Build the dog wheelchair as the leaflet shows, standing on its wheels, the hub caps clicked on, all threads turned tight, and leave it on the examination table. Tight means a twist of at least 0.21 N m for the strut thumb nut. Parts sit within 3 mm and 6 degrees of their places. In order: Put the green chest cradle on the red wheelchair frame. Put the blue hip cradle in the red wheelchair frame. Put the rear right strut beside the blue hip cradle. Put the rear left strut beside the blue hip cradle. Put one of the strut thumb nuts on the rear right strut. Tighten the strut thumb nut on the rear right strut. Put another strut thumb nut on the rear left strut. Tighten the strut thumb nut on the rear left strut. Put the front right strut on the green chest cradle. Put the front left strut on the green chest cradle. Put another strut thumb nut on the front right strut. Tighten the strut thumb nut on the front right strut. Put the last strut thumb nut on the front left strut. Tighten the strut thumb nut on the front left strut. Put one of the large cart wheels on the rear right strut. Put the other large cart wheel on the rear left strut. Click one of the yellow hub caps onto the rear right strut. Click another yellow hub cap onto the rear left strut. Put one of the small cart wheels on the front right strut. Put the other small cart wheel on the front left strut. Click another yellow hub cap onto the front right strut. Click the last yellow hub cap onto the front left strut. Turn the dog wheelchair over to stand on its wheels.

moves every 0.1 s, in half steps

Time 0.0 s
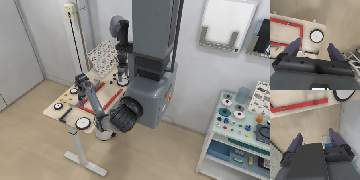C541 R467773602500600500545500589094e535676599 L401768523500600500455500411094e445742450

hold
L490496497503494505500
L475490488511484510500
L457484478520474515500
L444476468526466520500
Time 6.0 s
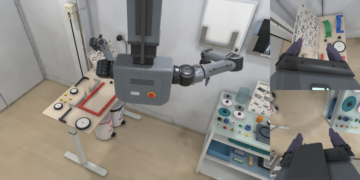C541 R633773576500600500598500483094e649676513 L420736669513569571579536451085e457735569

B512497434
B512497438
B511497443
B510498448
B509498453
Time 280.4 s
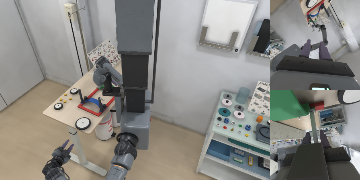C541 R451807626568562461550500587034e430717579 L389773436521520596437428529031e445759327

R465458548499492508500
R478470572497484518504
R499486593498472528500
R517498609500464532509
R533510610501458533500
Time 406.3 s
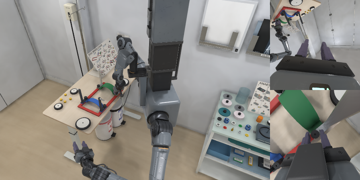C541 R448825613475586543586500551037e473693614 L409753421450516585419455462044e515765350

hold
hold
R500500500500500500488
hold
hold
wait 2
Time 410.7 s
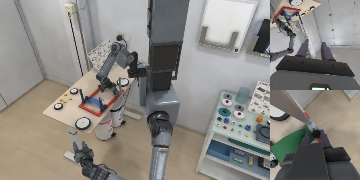C541 R450825613539587531563500422037e459702608 L409752421450516585419455462044e515765350

R495498505500402500500
R493500505500402500500
R494500503500408500500
R492498501500414502487
R492498501500422502500
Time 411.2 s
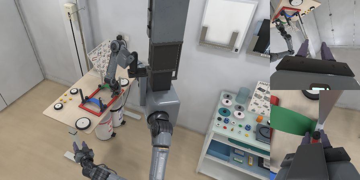C541 R449825613500587550600500501037e460695606 L409753421450516585419455462044e515765350

R492500501500432500500
R494500501500440500500
R492500499500450502500
R498500500500490500500
R500500500500532500500
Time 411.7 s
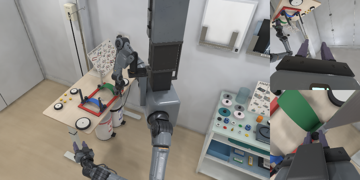C541 R448825614478587545590500544027e468692610 L409753421450516585419455462044e515765350

R500500500500554500496e464520483
R502500500500562500500
R502500500500572500500
R502500500500580500500
R504500499502588502500
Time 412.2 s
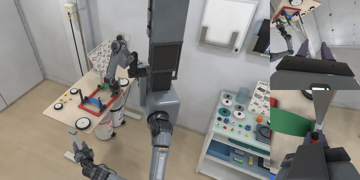C541 R449825614509587549599499484027e460698607 L409753421450516585419455462044e515765350

R504500499502592502500
R504500499502594500500
R503500496502594500500
R503500496502592502500
R501500496502584502500
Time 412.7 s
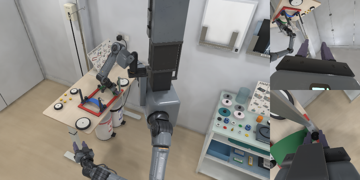C541 R451825613543587525551499414027e461704610 L409753421450516585419455462044e515765350

R501500496502576500500
R501500496502568500510
R498500498502560500500
R498500498502552500500
R498500498502530500500
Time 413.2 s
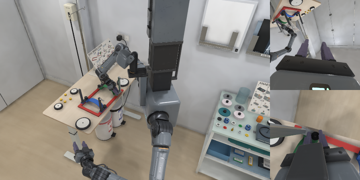C541 R451825612550587496492499400028e467710616 L409753421450516585419455462044e515765350

R498500500500510500500
R500500500500502500500
R502500500
hold
hold
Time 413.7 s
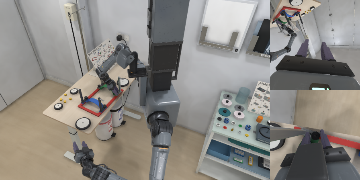C541 R451825612549587494488500401037e468710617 L409753421450516585419455462044e515765350

hold
R500500500500476500500
R500500502500448500500
R499500504500434500500
R499500506500426500500
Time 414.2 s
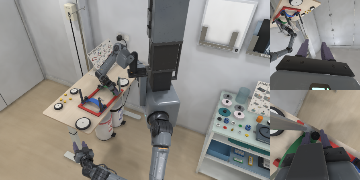C541 R451825612548587513527500404037e463707613 L409753421450516585419455462044e515765350

R499500506500414500500e476478472
R497500506500404500500
R495500503500398500500
R495498503500396500500
R494498503500398500500
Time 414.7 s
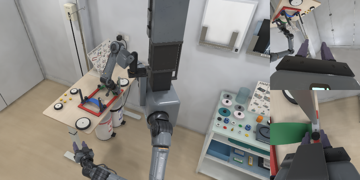C541 R449825614517587547594499467037e458699606 L409753421450516585419455462044e515765350

R494500501500400502487
R494500499500410502500
R496500499500422500500
R496500499500432500500
R496500499500446500500
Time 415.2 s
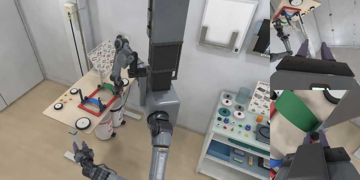C541 R448825613479587545591500541029e467694610 L409753421450516585419455462044e515765350

R498500500500488500500
R500500502500530500500
R502500502500552500493e466520485
R502500502500562500504
R504500503500572500500
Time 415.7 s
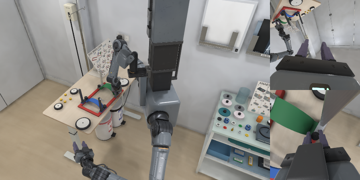C541 R449825614497587549600500507029e463696609 L409753421450516585419455462044e515765350

R504500501500580500500
R504500501502588500500
R504500499502592500500
R504500499502594500500
R502500498500594500500
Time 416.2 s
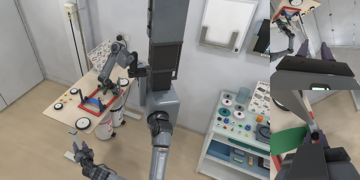C541 R450825613536587535571499429029e459702608 L409753421450516585419455462044e515765350

R503500496500590500500
R501500496502584500500
R501500496502576500500
R500500498502568502510
R498500498502560500508
